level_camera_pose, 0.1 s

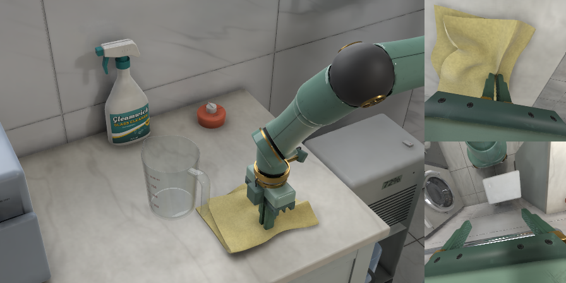R 513 595 1358, 0 100 0, -87 0 -49, 110. L 126 930 883, 0 100 0, 49 0 -87, 7. Camera 1750, 1 63 78, 100 -1 0
R628649590500600500413500451110 L531733471500600500549500413007

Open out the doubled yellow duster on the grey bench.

L532732471500600500549500413006
